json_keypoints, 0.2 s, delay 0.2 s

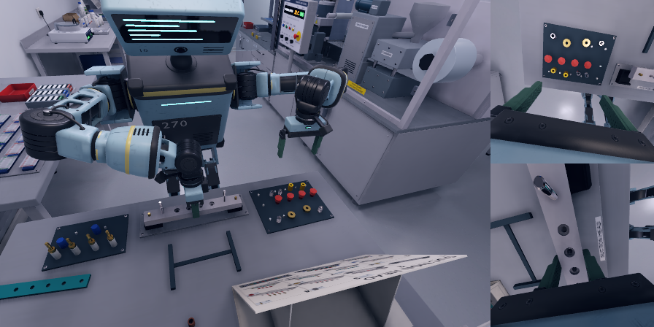R 448 -32 69, 1 0 -100, -100 1 -1, 40. L 418 318 211, -1 0 -100, -8 -100 0, 110. Base. Camera 947 -57 657, -73 27 -63, 30 95 6
{"right": {"points": [447.6, -31.8, 189.4, 478.3, -32.3, 69.6, 418.4, -32.0, 69.2]}, "left": {"points": [419.0, 318.1, 331.4, 412.6, 253.3, 211.5, 423.0, 382.8, 211.3]}, "base": [0.0, 0.0, 0.000]}

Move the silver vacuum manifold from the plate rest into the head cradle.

{"right": {"points": [419.1, -33.1, 184.6, 443.8, -32.6, 64.5, 393.9, -32.2, 64.6]}, "left": {"points": [418.7, 318.1, 331.4, 412.3, 253.3, 211.4, 422.8, 382.9, 211.3]}}
